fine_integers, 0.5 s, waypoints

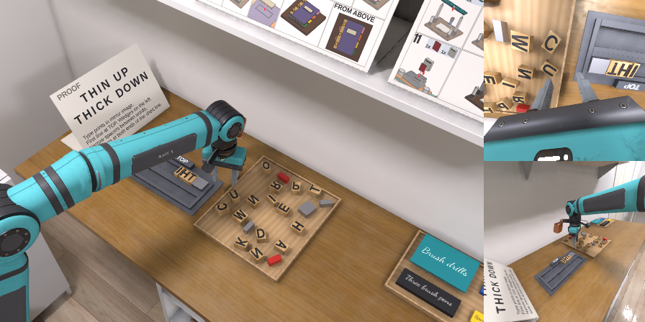R 742 -221 75, 0 0 -100, -29 96 0, 45. Base. Camera 13 -717 1137, 57 34 -75, 52 -85 1
74203,-22060,7496,4529,-31050,-26,4544,0,0,0

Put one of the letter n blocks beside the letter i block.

74810,-30115,6630,-2795,-31279,-48,4544,3,-1,0
